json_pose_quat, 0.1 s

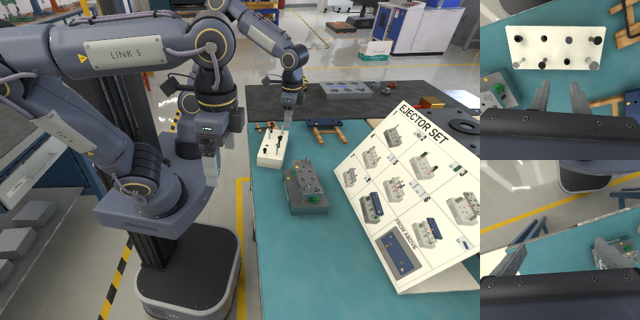R 302 -242 281, 0 0 -100, 0 100 0, 110. L 414 196 136, 1 -1 -100, 12 99 0, 31. Base. Camera 433 -616 589, -19 76 -62, 97 22 -2
{"right": {"position": [0.302, -0.242, 0.281], "rotation": [0.001, 0.000, -1.000, 0.000], "gripper": 0.110}, "left": {"position": [0.414, 0.196, 0.136], "rotation": [0.003, 0.061, 0.998, -0.002], "gripper": 0.031}, "base": [0.000, 0.000, 0.000]}

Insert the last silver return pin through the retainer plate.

{"left": {"position": [0.399, 0.243, 0.134], "rotation": [0.000, 0.116, 0.993, 0.002]}}
